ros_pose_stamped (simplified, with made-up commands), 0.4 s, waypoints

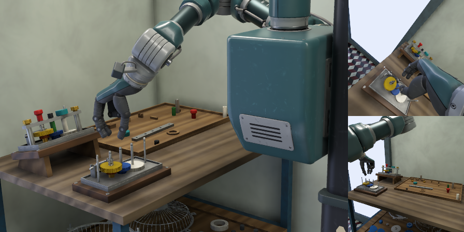R 449 82 128, 3 0 -100, 99 14 3, 26, tips 15 26 124, 24 67 125, 6 67 125, -10 40 66, -21 39 59. Camera -471 956 518, 62 -74 -27, -77 -64 -3
pose: {position: {x: 0.4485, y: 0.0823, z: 0.1282}, orientation: {x: 0.655, y: 0.755, z: 0.008, w: 0.010}}
gripper: {position: 0.0257}
thumb: {thumb_x: 0.0150, thumb_y: 0.0264, thumb_z: 0.1240}
index: {index_x: 0.0239, index_y: 0.0669, index_z: 0.1253}
middle: {middle_x: 0.0061, middle_y: 0.0672, middle_z: 0.1250}
ring: {ring_x: -0.0097, ring_y: 0.0400, ring_z: 0.0657}
little: {little_x: -0.0212, little_y: 0.0391, little_z: 0.0593}

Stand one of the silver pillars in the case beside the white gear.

pose: {position: {x: 0.4961, y: -0.0675, z: 0.1384}, orientation: {x: 0.724, y: 0.690, z: 0.007, w: 0.007}}
gripper: {position: 0.0259}
thumb: {thumb_x: 0.0148, thumb_y: 0.0262, thumb_z: 0.1240}
index: {index_x: 0.0239, index_y: 0.0669, index_z: 0.1254}
middle: {middle_x: 0.0061, middle_y: 0.0672, middle_z: 0.1249}
ring: {ring_x: -0.0097, ring_y: 0.0399, ring_z: 0.0658}
little: {little_x: -0.0207, little_y: 0.0390, little_z: 0.0596}
